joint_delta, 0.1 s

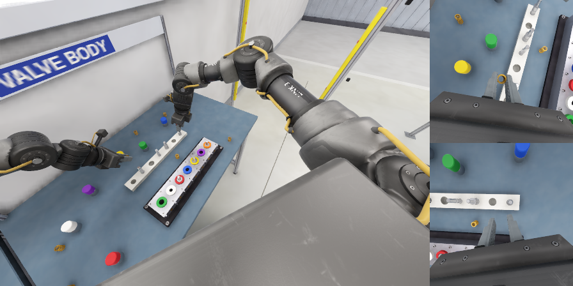R joints 94 12 -114 72 -53 7 -73, 649 -86 121, 18 20 -96, 74 -67 -1, 26. L joints 94 39 -119 104 -33 -10 -80, 579 181 112, 33 -39 -86, -77 -64 -1, 17. Torso joints 829. Base. Camera 117 -31 657, 54 -26 -80, -43 -90 0

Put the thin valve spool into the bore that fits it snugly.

R477458483382511536470500 L506471503566492478509483 B500500500
